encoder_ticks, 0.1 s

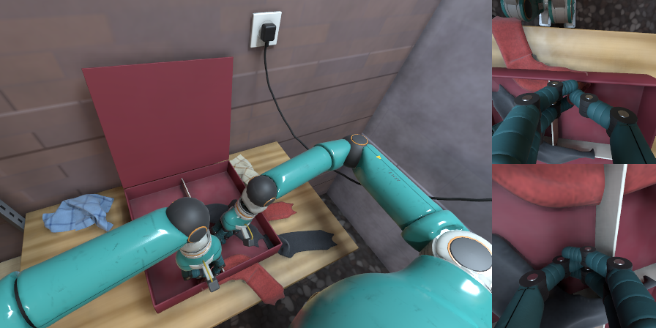R joints 116 36 -76 110 79 -65 10, 423 127 771, 7 41 -91, -2 91 41, 0, tips 0 6 140, 12 -5 139, -12 -5 141. L joints 134 93 -84 143 115 -82 -12, 325 201 857, -8 -6 -100, -2 100 -6, 0, tips 0 3 143, 12 -3 146, -12 -6 148. Torso joints 307. Base. Camera 149 236 1447, 56 -34 -75, -43 -90 8
3363,2463,1183,3298,2943,1305,2164,0,0,6,140,12,-5,139,-12,-5,141,3573,3101,1090,3672,3354,1121,1913,0,0,3,143,12,-3,146,-12,-6,148,307,0,0,2048

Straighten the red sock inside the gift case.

3345,2456,1163,3290,2917,1315,2165,0,0,-1,144,12,1,145,-12,0,145,3582,3102,1097,3661,3372,1108,1906,0,0,-24,125,12,21,131,-12,20,131,307,0,0,2048
